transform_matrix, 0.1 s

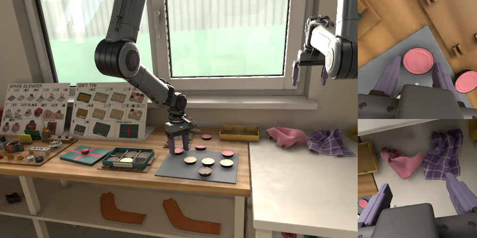R 361 -262 274, 17 0 -98, 0 -100 0, 94. L 202 244 27, 0 0 -100, 71 -71 0, 56. Base. Camera -700 4 488, 91 24 -33, 23 -97 -6
right matrix: 0.985 0.003 0.174 0.361 0.004 -1.000 -0.003 -0.262 0.174 0.003 -0.985 0.274; gripper: 0.094
left matrix: 0.707 0.707 -0.004 0.202 0.707 -0.707 -0.001 0.244 -0.003 -0.002 -1.000 0.027; gripper: 0.056
base: 0.000 0.000 0.000

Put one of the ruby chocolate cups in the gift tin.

left matrix: 0.707 0.707 -0.004 0.201 0.707 -0.707 -0.001 0.244 -0.003 -0.002 -1.000 0.027; gripper: 0.047
